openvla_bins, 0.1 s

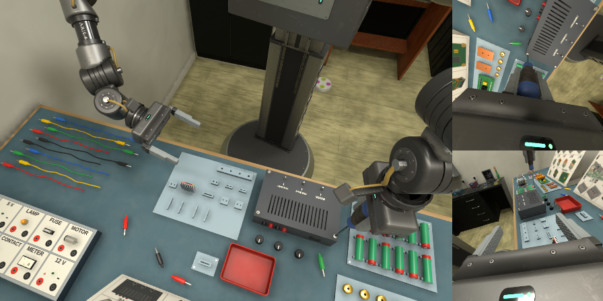R -105 -24 669, 89 46 0, -40 78 -47, 110. L 261 128 498, 2 53 85, 14 -84 52, 29. Base. Camera 719, -2 -53 -85

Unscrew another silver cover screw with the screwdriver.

128 128 128 128 128 128 255 127 128 128 128 140 146 0 128 128 128
